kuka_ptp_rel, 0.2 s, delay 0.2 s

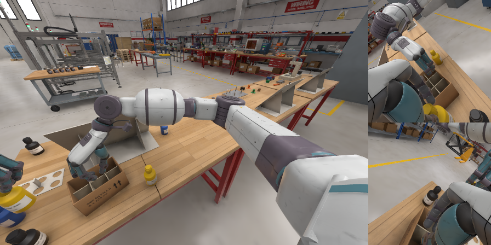R joints 105 34 -78 105 107 -65 -40, 614 64 1001, -1 7 -100, -26 96 7, 10, tips 21 43 153, 30 73 154, 6 73 154. L joints 97 63 -57 105 114 -83 -50, 635 271 1079, 0 -1 -100, 2 100 -1, 20, tips 21 -35 153, 29 -75 154, 5 -77 154. Torso joints 439. Base. Head -34 34. Camera 209 -50 1411, 68 -46 -57, -56 -83 0

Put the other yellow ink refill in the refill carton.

R: PTP_REL {A1 0.36, A2 4.26, A3 -0.12, A4 3.68, A5 -1.48, A6 1.80, A7 4.36}
R: GRIP(17.0)
R: SET_thumb({thumb_x -0.1, thumb_y -1.6, thumb_z 0.0})
R: SET_index({index_x 0.0, index_y 1.9, index_z 0.0})
R: SET_middle({middle_x 0.0, middle_y 1.7, middle_z 0.0})
L: PTP_REL {A1 0.13, A2 -0.15, A3 -0.21, A4 0.69, A5 -1.02, A6 1.36, A7 2.76}
L: GRIP(5.1)
